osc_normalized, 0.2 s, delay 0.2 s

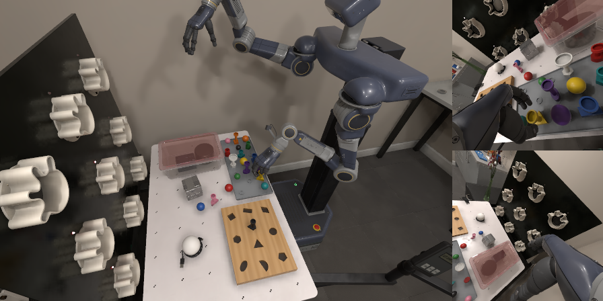R 552 -151 571, 0 0 -100, 85 52 0, 96, tips 15 -12 123, 21 106 124, 4 106 125, -13 107 122, -28 104 102. L 348 113 73, 0 0 -100, -94 -34 0, 39, tips 15 -20 124, 24 -74 126, 7 -74 125, -10 -40 66, -21 -39 59. Base. Camera 605 750 881, -10 -70 -70, -99 17 -3

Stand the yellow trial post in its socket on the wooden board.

[0.000, 0.000, 0.000, 0.000, 0.000, 0.000, -1.00, 0.000, 0.000, 0.000, 0.000, 0.000, 0.000, 0.000, 0.000, 0.000, 0.000, 0.000, 0.000, 0.000, 0.000, 0.000, 0.000, 0.002, -0.005, 0.000, 0.000, 0.000, 0.19, 0.000, 0.000, 0.000, 0.000, 0.000, 0.000, 0.000, 0.000, 0.000, 0.000, 0.000, 0.000, 0.000, 0.000, 0.000, 0.000, 0.000, 0.000]
